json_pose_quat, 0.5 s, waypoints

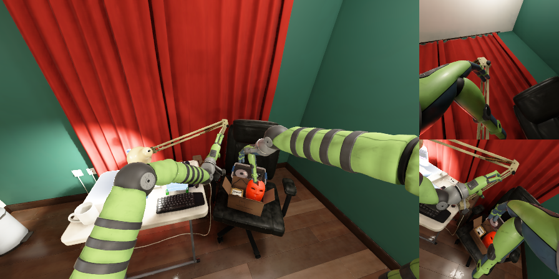R 499 -295 341, 0 0 -100, 100 0 0, 118, tips 15 -28 141, 23 110 144, 6 110 144. L 780 -247 298, 82 -48 -31, -26 16 -95, 118, tips 15 28 141, 23 -110 144, 7 -110 144. Camera 61 -21 779, 85 -18 -50, -21 -98 0
{"right": {"position": [0.499, -0.295, 0.341], "rotation": [0.001, -0.707, -0.707, 0.000], "gripper": 0.118, "thumb": [0.015, -0.028, 0.141], "index": [0.023, 0.110, 0.144], "middle": [0.006, 0.110, 0.144]}, "left": {"position": [0.780, -0.247, 0.298], "rotation": [0.293, -0.400, 0.703, -0.510], "gripper": 0.118, "thumb": [0.015, 0.028, 0.141], "index": [0.023, -0.110, 0.144], "middle": [0.007, -0.110, 0.144]}}

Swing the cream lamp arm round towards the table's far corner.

{"right": {"position": [0.499, -0.294, 0.341]}, "left": {"position": [0.798, -0.246, 0.298], "rotation": [0.298, -0.407, 0.699, -0.507], "thumb": [0.015, 0.027, 0.141], "middle": [0.006, -0.112, 0.143]}}
